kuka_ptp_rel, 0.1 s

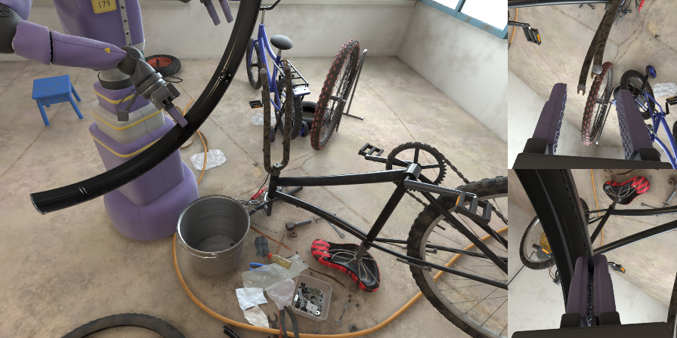R joints 81 42 -106 108 23 -52 20, 441 -86 755, 64 18 -75, -76 31 -57, 3. L joints 141 46 -126 130 88 -79 -12, 353 169 928, 32 23 -92, -95 2 -32, 43. Torso joints 266. Camera 941 -456 1158, -43 59 -68, 79 61 3

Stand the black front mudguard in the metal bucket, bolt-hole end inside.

R: PTP_REL {A1 2.48, A2 0.41, A3 -1.35, A4 0.76, A5 2.34, A6 -2.19, A7 -3.58}
R: GRIP(0.4)
L: PTP_REL {A1 -1.52, A2 4.86, A3 0.48, A4 1.60, A5 -3.21, A6 -0.07, A7 1.72}
